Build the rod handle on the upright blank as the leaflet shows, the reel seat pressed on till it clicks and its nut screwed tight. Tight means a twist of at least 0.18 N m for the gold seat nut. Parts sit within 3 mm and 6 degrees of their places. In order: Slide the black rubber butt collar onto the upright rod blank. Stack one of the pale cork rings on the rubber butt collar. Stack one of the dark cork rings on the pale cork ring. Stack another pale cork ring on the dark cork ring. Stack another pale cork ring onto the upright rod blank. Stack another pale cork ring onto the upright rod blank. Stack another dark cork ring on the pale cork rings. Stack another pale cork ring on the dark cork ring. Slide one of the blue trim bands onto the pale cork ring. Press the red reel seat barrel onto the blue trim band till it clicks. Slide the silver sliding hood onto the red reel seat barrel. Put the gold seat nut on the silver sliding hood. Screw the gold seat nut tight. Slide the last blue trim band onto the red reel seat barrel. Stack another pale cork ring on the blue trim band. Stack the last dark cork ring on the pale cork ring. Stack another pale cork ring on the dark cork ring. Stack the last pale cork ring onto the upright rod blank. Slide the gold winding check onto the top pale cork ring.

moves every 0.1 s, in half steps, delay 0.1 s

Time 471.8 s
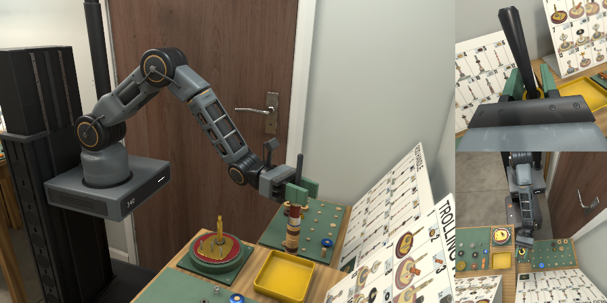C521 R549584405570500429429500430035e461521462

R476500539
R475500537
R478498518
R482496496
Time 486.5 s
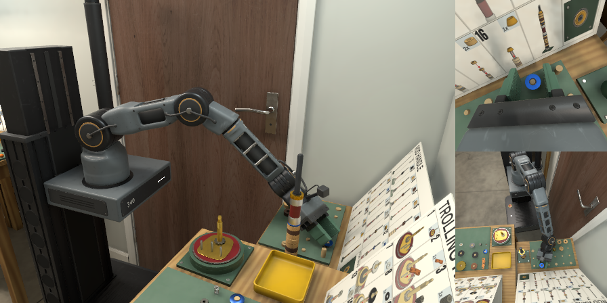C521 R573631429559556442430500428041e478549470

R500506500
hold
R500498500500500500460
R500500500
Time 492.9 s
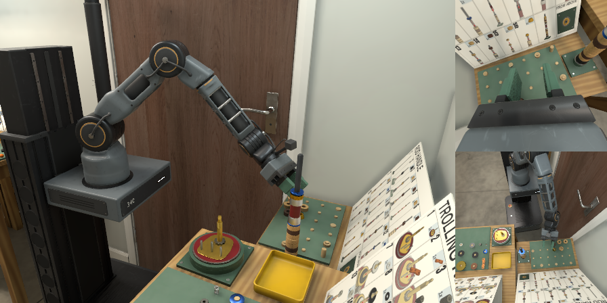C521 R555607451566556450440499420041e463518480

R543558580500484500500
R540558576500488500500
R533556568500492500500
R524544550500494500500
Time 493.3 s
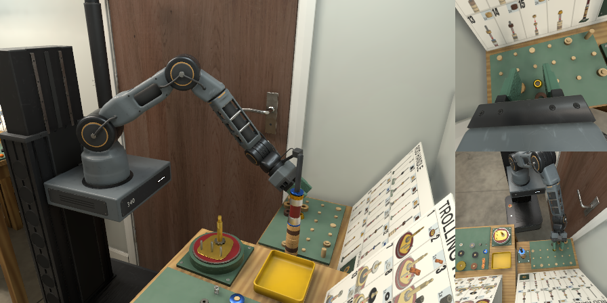C521 R564619468571556458450500414041e471529487

R514530534
R505514516
R502504505
hold
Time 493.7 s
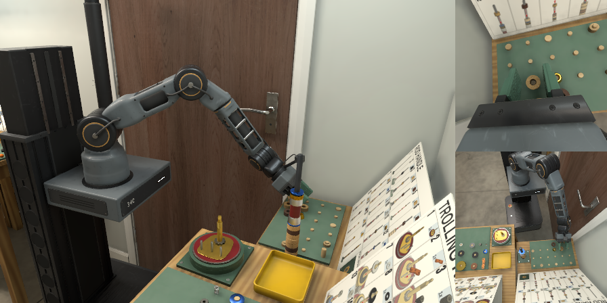C521 R567626476572556460452500412041e474536491

hold
R500514500
R503526499
R503532499
R502526501
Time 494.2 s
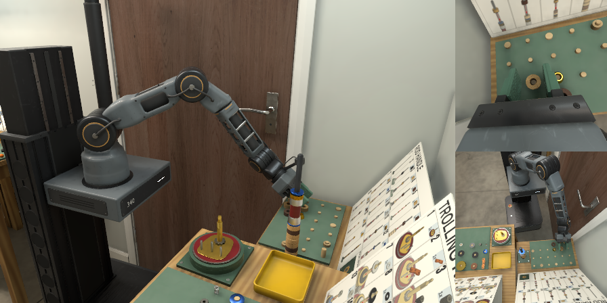C521 R568629476573556460452500412041e475538491

R500516500
hold
hold
R500500500500500500460
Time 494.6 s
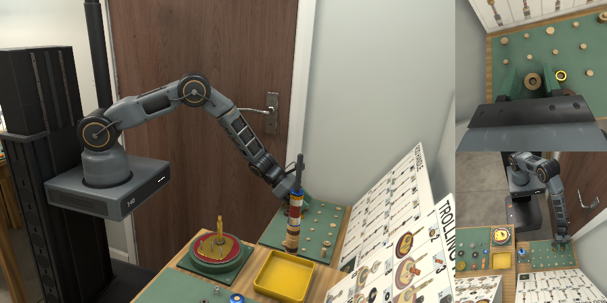C521 R568633476573556460452500412041e477540491

hold
hold
hold
hold
hold
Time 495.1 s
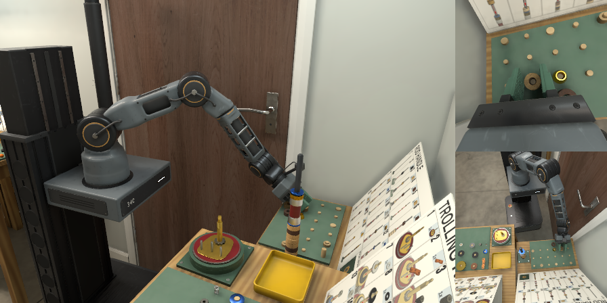C521 R568633476573556460452500412030e477541491

hold
hold
R498484499
R497462496500502500500
R492438480500506500500
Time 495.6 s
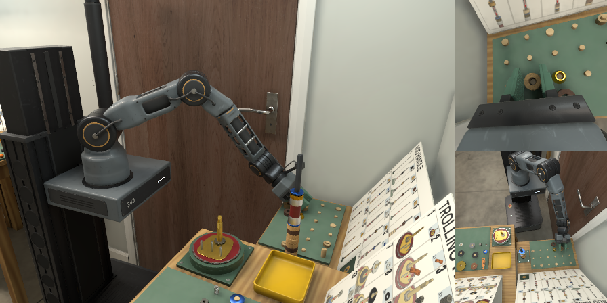C521 R568631476573556460452500412030e476540491

R485422463500508500500
R477414448500512500500
R472414439500514500500
R471414437500516500500
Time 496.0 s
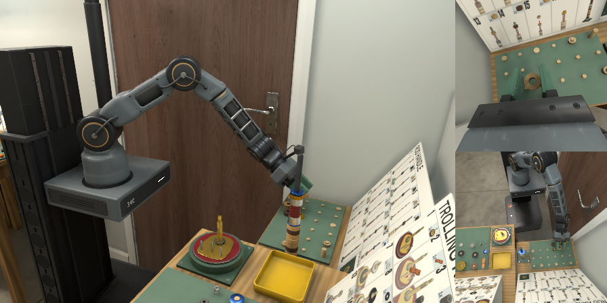C521 R564614467570556455446500416030e470528488

R472412435500516500500
R472412435500516500500
R472414435500516500500
R472416435500516500500
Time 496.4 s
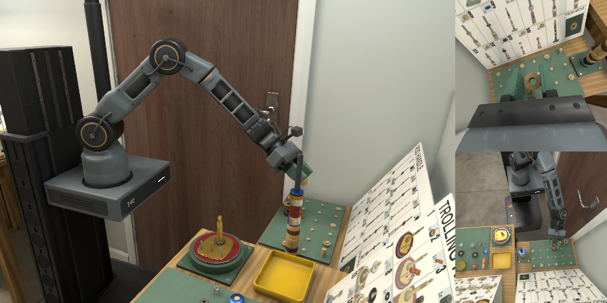C521 R558596454565556448437500422030e461516483

R473418437499516502500
R471418441499516502500
R471416441500516500500
R470414440500516500500
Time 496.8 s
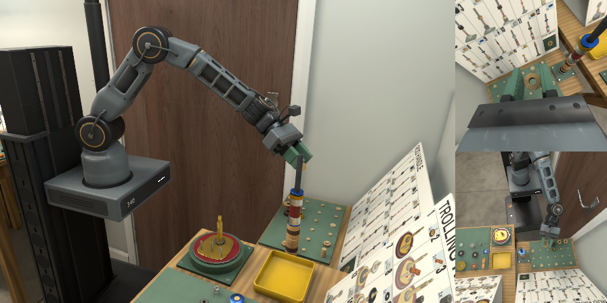C521 R552578441558556441429500430030e451508479

R470416438500514500500
R472418430500514500500
R475426425500514500500
R481446417498512499500
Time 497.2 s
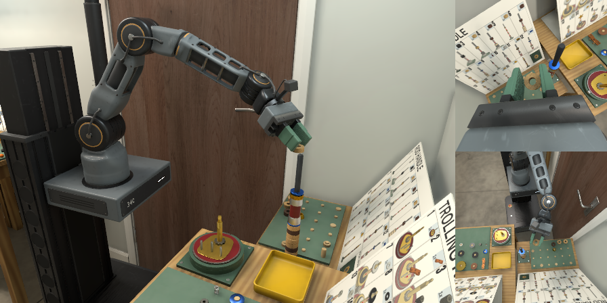C521 R546561427552556435422500438030e443503477

R488468416498510499500
R495490430
R498502454
R500504478
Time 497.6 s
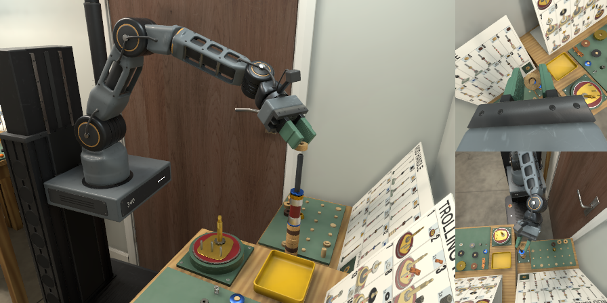C521 R543555411548556432418500442030e442503472

hold
R500500500
hold
hold
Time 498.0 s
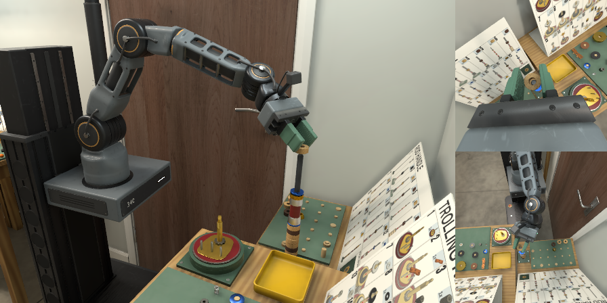C521 R543555409548556432418500442030e443504471

R500508500
R500516500
R500526500
R500536500
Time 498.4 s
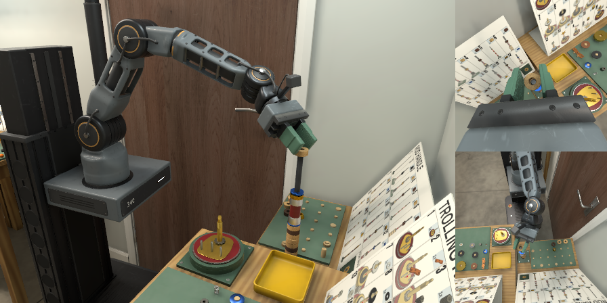C521 R543558409548556432418500442030e443504471

R500558500
R500570500
R500572500
R500566500
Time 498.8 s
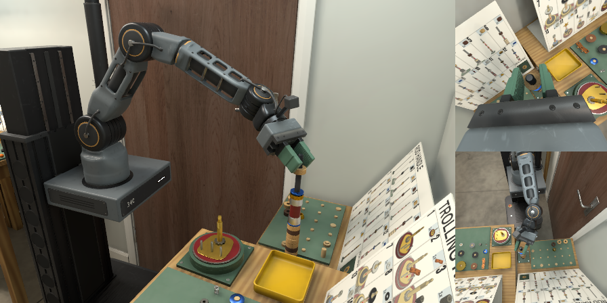C521 R543570409548556432418500442030e446506470

R499550502
R497534501500500500514
R497516501500500500510
R499508502
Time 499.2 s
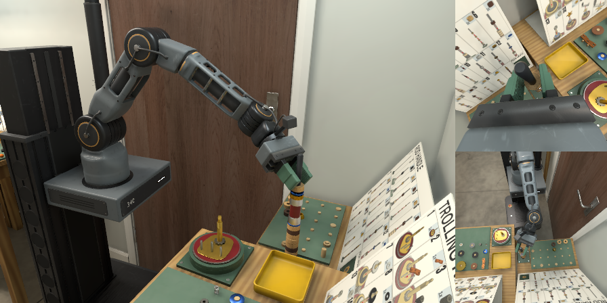C521 R543579409548556432418500442030e450509468

hold
hold
hold
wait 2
R490502515
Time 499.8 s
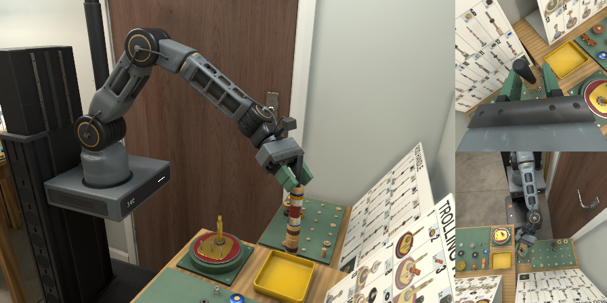C521 R543580410548556432418500442040e450509468

R480510535500500500504
R476524557
R481538573
R497554581500502500500
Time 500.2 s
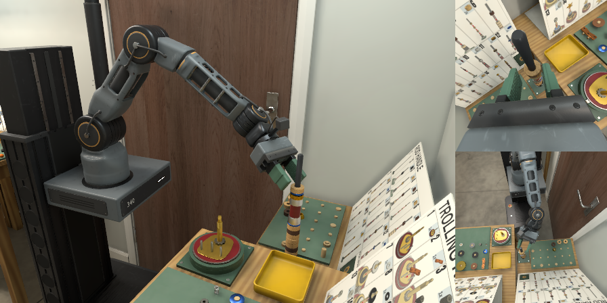C521 R540582416548556432418500442040e448507471

R514566583500502500497
R526574582502502501500
R528574583502502501500
R528572583500502500500
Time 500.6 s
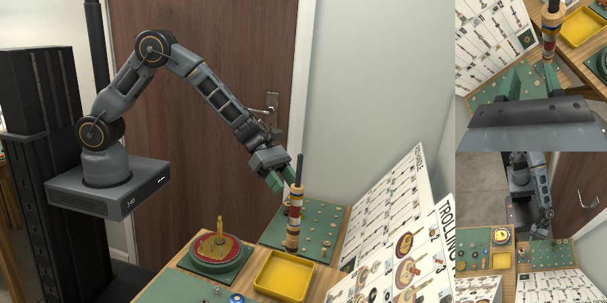C521 R542595434547556432418500443042e455511477

R527572580500502500500
R525574580500502500500
R523576579
R525574575
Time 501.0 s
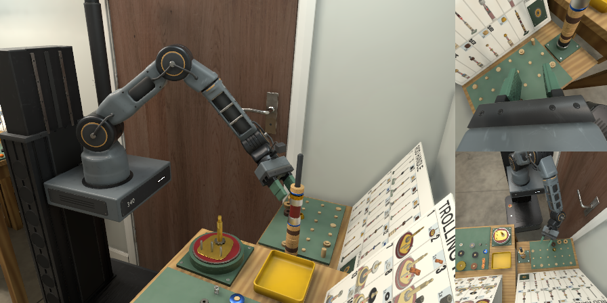C521 R547611451546556431417500445041e466522485

R526566569500500500500
R518550554
R511532537
R505516516
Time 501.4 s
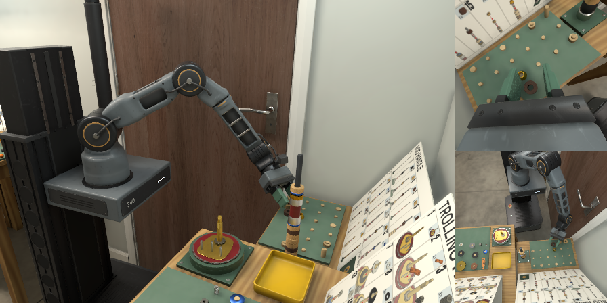C521 R552625465545556430416500445041e473534493

hold
R500500500
hold
R500500500
R499510497500506500500
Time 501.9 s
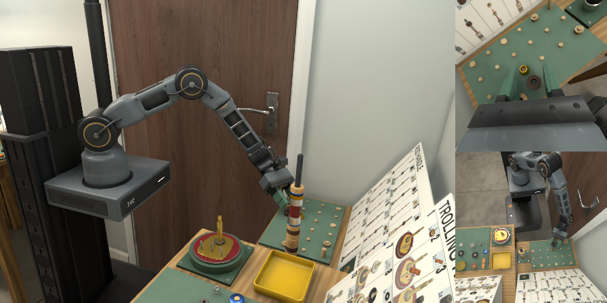C521 R553627468545556431416500445041e474536495

R499522497500510500500
R500530500500508500500
R500528500
R500518500
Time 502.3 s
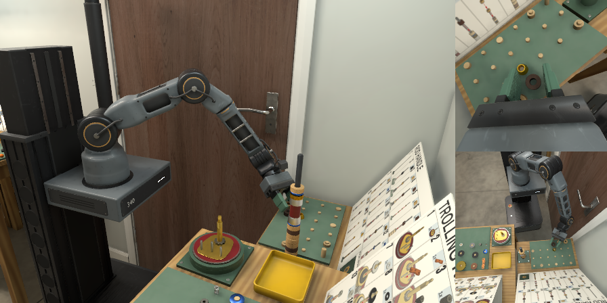C521 R553631467542556428414500449041e476540495

hold
hold
R500500500500500500460
hold
hold
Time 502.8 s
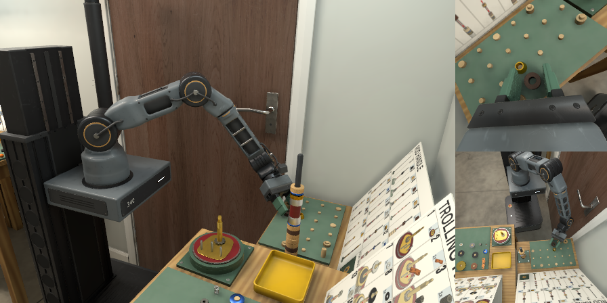C521 R553633467542556428414500450041e477541495

hold
hold
hold
hold
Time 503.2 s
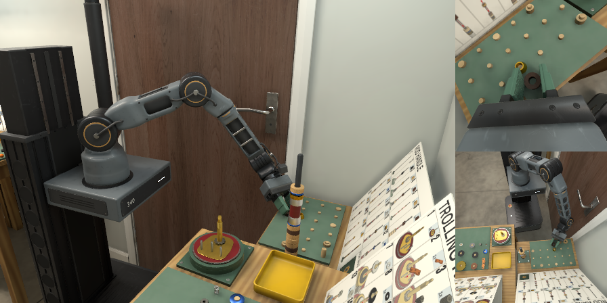C521 R553633467542556428414500450030e477542495

hold
R499482497
R497458492
R496432478
R493414465
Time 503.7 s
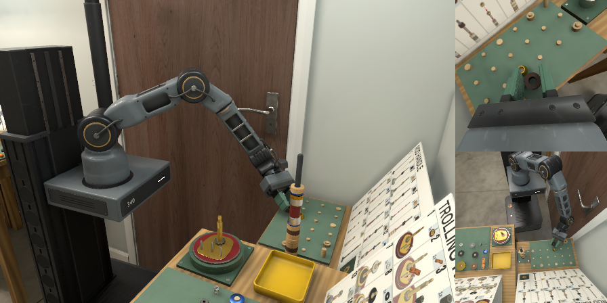C521 R552627466542556428414500449030e475538495

R490406453502498501500
R485406445500496500500
R483406440
R484406438500498500500
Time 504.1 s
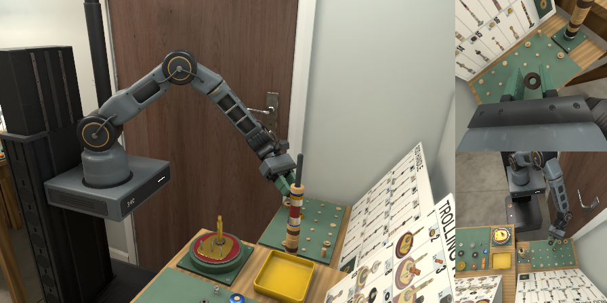C521 R550608456544556429415500448030e467524489

R487406437500498500500
R487408437500496500500
R487406440
R486404444500498500500
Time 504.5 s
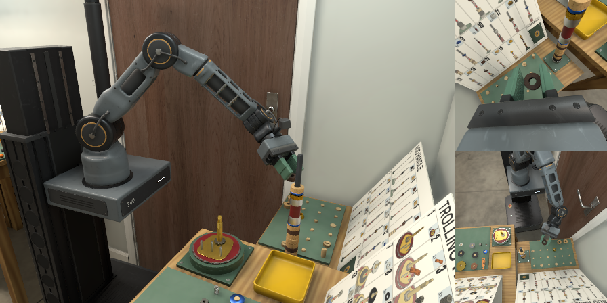C521 R547588443545556431416500446030e456512482

R486404444500498500500
R484406443500498500500
R487408437500496500500
R489414432
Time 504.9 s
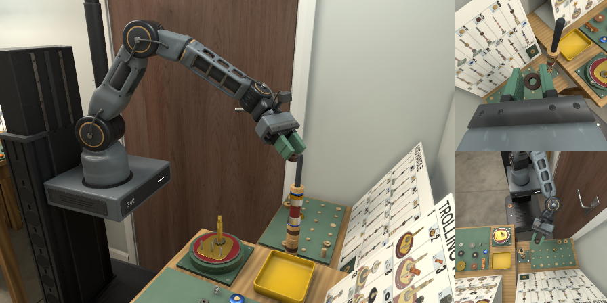C521 R544568431546556432417500444030e446505478

R495436421
R498460414498498499500
R501484427
R502498452
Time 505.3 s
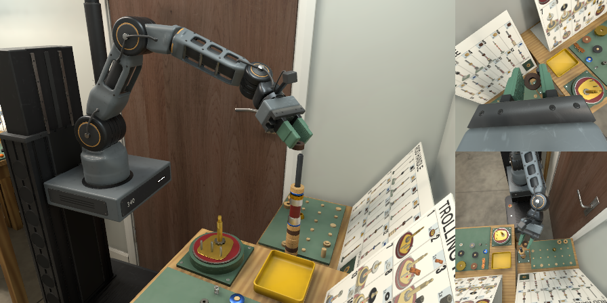C521 R543556414548556432418500443030e442503473

R504502478
hold
hold
R499500502
R499502502
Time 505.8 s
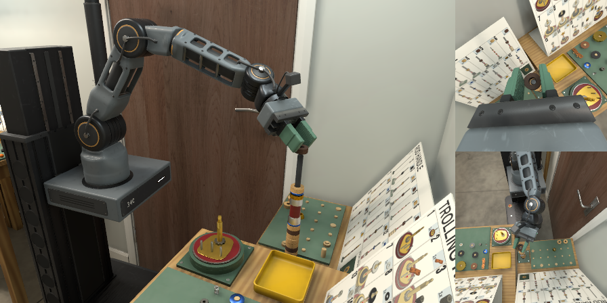C521 R543556409548556432418500443030e443504471

R500510500
R501520498
R501536498
R499552502
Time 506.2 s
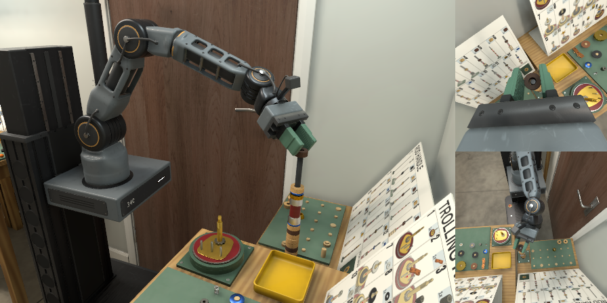C521 R543559409548555432418500443030e443504471

R499568502
R497576501
R497564501
R498542499502500501515
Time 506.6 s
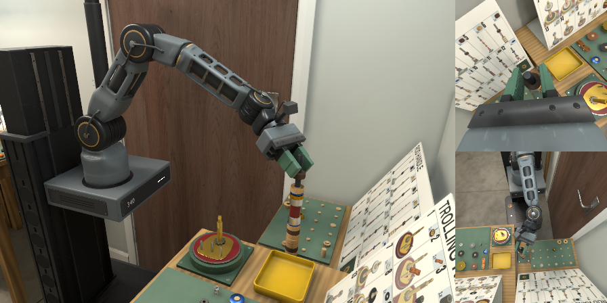C521 R543573409548555432418500443030e447507469

R498522499502500501510
hold
R500500500
hold
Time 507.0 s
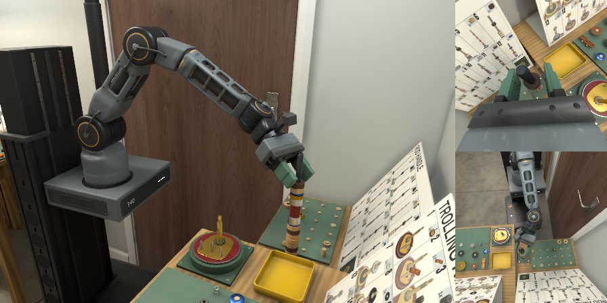C521 R543577409548556432418501443045e449508468

hold
hold
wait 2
R490502515
R479508534500500500504
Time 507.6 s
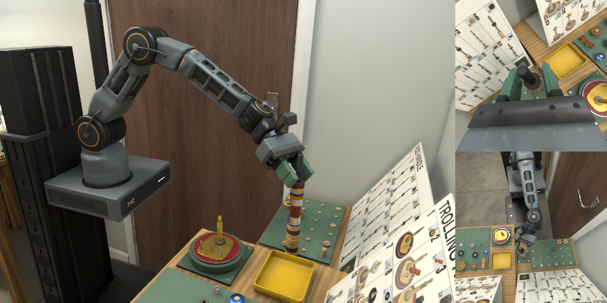C521 R543577409548556432418501443040e449508468

R475520559500494500500
R479536574499486502500
R498552584499476502500
R519560588500468500500
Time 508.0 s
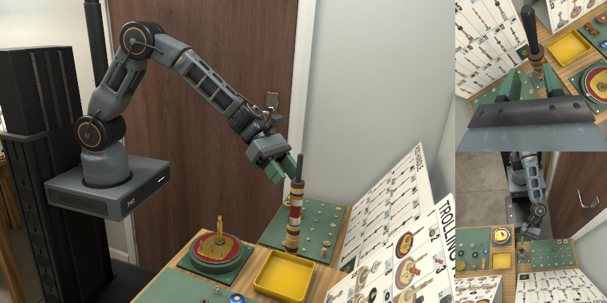C521 R538582423552556436422500437044e446505473

R527566589500464500497
R527564589500462500500
R528564588502462501500
R532568588502462501507
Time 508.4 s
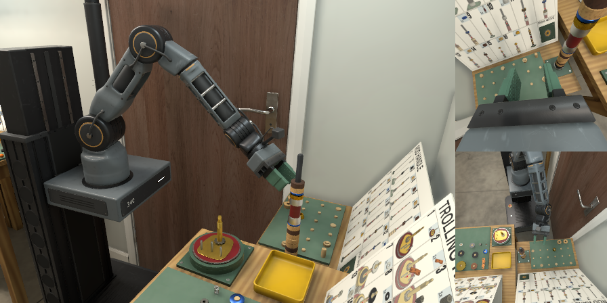C521 R544596442567556451441499419044e450508476

R532568588501464498500
R531566589501466498500
R530564589500470500500
R528564588500474500500
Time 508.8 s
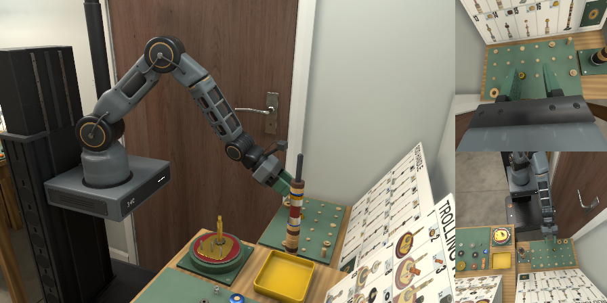C521 R550610460577556470464500407041e459514479

R525564584500480500500
R523558579501486498500
R517544560501492498500
R510530538500496500500
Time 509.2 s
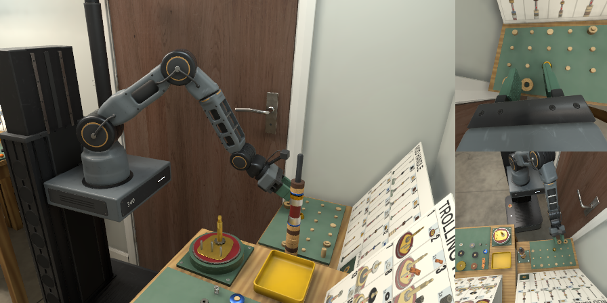C521 R555623478580556480476500403041e467524486

R504514518
hold
R500500500
hold
R500502500500500500496
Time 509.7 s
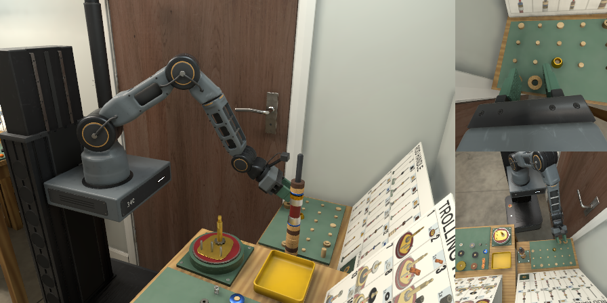C521 R556626481581556481477500403041e470527488

R499512497500504500500
R499524497500510500500
R501532498
R501532498500504500500
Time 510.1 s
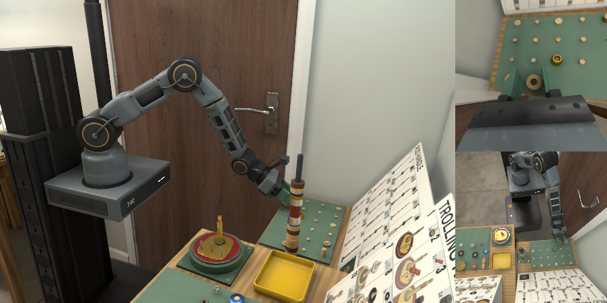C521 R556629481580556477473500404037e471529489

R501520498
hold
hold
R500500500500500500463
hold
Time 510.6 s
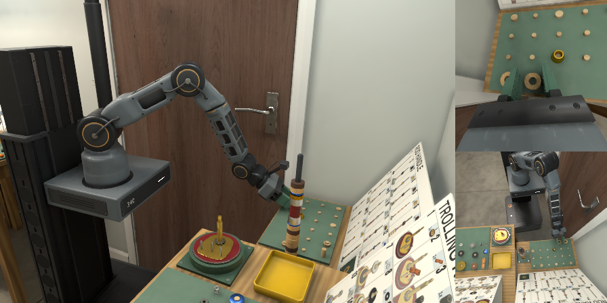C521 R556633481579556477472500404037e473532489

R498500499
hold
hold
hold
hold
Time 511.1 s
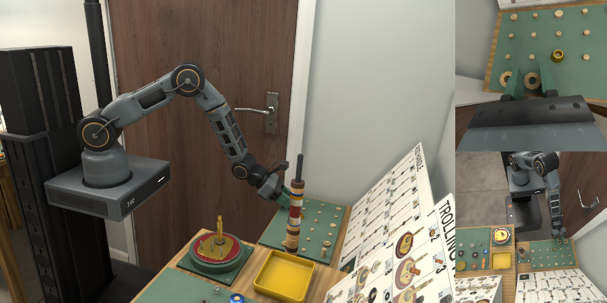C521 R556633481579556477472500404030e473532489

hold
R501482498
R500462496500502500500
R496438480500506500500
R492424462500512500500
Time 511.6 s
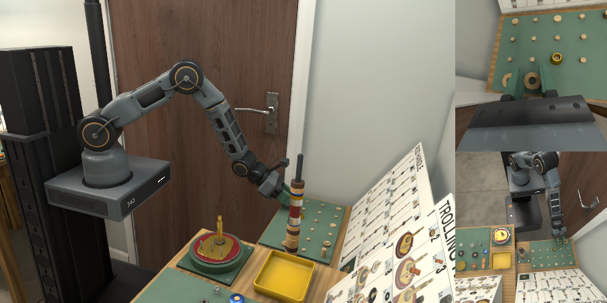C521 R556629480579556476471500404030e471530489

R487416445500518500500
R487416437500522500500
R484414434500524500500
R480414432500524500500
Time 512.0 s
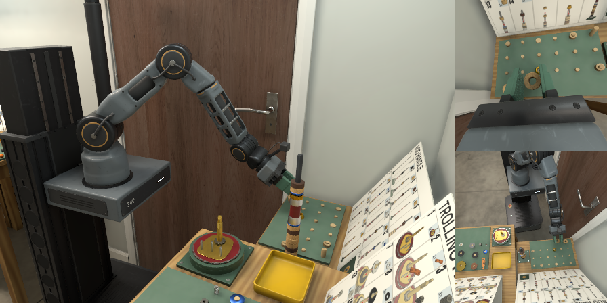C521 R554612470576556467460500408030e463518486

R478414431500522500500
R478416431500522500500
R483416431500522500500
R487418433499524502500
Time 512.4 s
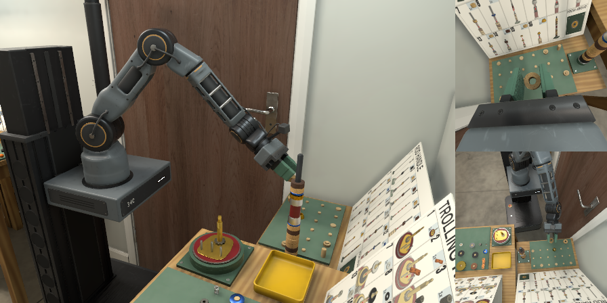C521 R549594456570556455446501416030e452509482

R487418433499524502500
R484416434500522500500
R483414431500522500500
R482414428500522500500
